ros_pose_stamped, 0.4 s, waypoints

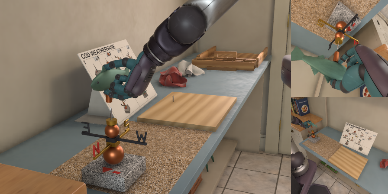R 654 181 1067, 89 -44 -8, 0 19 -98, 27, tips 15 17 124, 15 74 125, 6 45 62, -10 42 56, -22 42 51. Base. Camera 557 988 1257, 1 -96 -28, -100 0 -3
pose: {position: {x: 0.6542, y: 0.1807, z: 1.0666}, orientation: {x: -0.333, y: 0.655, z: -0.544, w: 0.405}}
gripper: {position: 0.0273}
thumb: {thumb_x: 0.0152, thumb_y: 0.0174, thumb_z: 0.1243}
index: {index_x: 0.0152, index_y: 0.0745, index_z: 0.1253}
middle: {middle_x: 0.0063, middle_y: 0.0449, middle_z: 0.0624}
ring: {ring_x: -0.0101, ring_y: 0.0423, ring_z: 0.0561}
little: {little_x: -0.0219, little_y: 0.0418, little_z: 0.0510}
base: {forward: 0.0000, left: 0.0000, turn_left: 0.000}

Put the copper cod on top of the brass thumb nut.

pose: {position: {x: 0.6505, y: 0.1791, z: 1.0579}, orientation: {x: -0.345, y: 0.649, z: -0.538, w: 0.413}}
gripper: {position: 0.0120}
thumb: {thumb_x: 0.0177, thumb_y: 0.0461, thumb_z: 0.1172}
index: {index_x: 0.0189, index_y: 0.0454, index_z: 0.1164}
middle: {middle_x: 0.0063, middle_y: 0.0450, middle_z: 0.0624}
ring: {ring_x: -0.0105, ring_y: 0.0417, ring_z: 0.0566}
little: {little_x: -0.0215, little_y: 0.0418, little_z: 0.0512}
base: {forward: 0.0000, left: -0.0001, turn_left: 0.000}
